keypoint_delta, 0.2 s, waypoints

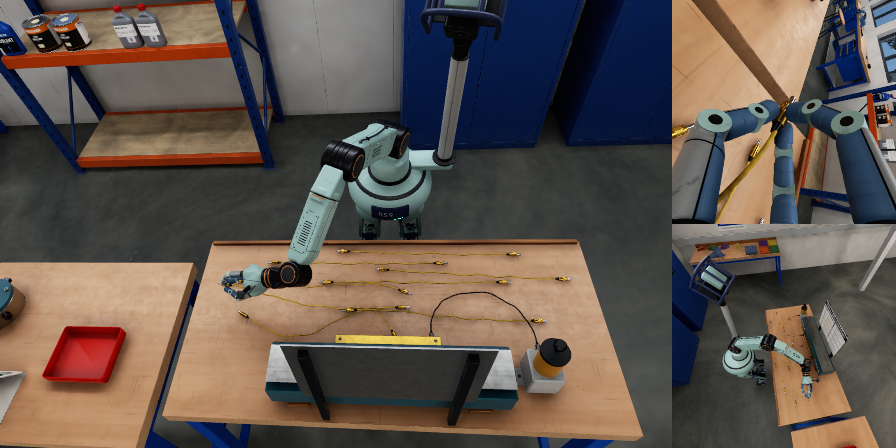R -447 1161 723, -91 38 16, -4 -46 89, 10, tips 0 -14 146, 9 5 145, -13 7 146. Base. Camera 1310, -8 78 62, 100 10 0

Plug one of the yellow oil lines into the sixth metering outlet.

R495471512493480505494488488t500503499i500499499m503496498 B500500500
